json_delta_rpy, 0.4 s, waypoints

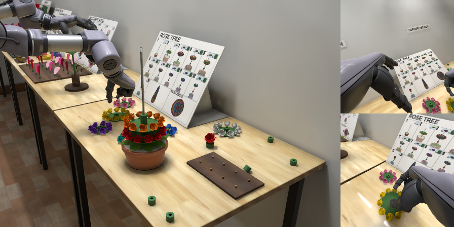R 475 -122 77, -15 35 -93, 95 31 -4, 16, tips 15 24 125, 22 68 126, 5 43 74, -11 40 66, -27 37 59. L 462 115 256, 45 -49 -75, -82 11 -56, 96, tips 15 12 123, 26 -105 124, 5 -106 125, -16 -106 122, -40 -102 103. Base. Camera 52 -1120 468, 51 77 -39, 83 -55 0

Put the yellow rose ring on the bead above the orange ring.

{"right": {"position": {"x": 3.9, "y": -1.8, "z": -59.8}, "rotation": {"roll": -0.2, "pitch": -0.4, "yaw": -0.4}, "grip": 0.16, "thumb": {"thumb_x": 0.1, "thumb_y": 0.0, "thumb_z": 0.0}, "index": {"index_x": -0.6, "index_y": 0.1, "index_z": 0.0}, "middle": {"middle_x": 0.0, "middle_y": 0.1, "middle_z": -0.3}, "ring": {"ring_x": -0.2, "ring_y": 0.0, "ring_z": 0.1}, "little": {"little_x": 0.0, "little_y": -0.1, "little_z": -0.3}}, "left": {"position": {"x": 0.2, "y": -0.1, "z": 0.1}, "thumb": {"thumb_x": -0.1, "thumb_y": -0.1, "thumb_z": 0.0}, "index": {"index_x": 0.0, "index_y": 0.1, "index_z": 0.0}, "middle": {"middle_x": 0.0, "middle_y": 0.1, "middle_z": 0.0}}, "base": {"forward": 0.0, "left": -0.2, "turn_left": 0.0}}
